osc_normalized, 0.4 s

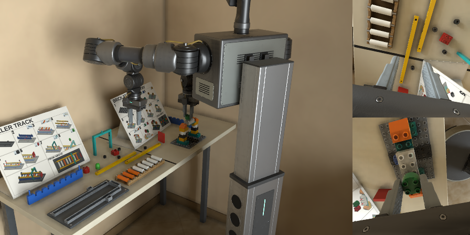R 481 -48 160, 0 0 -100, -91 -41 0, 30. L 441 301 208, 0 0 -100, 92 39 0, 41. Base. Camera -1031 998 855, 79 -50 -36, -53 -85 2

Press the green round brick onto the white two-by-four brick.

[0.001, 0.001, -0.011, 0.000, 0.000, 0.000, 0.63, 0.000, 0.000, 0.000, 0.000, 0.000, 0.000, 0.25, 0.000, 0.000, 0.000]
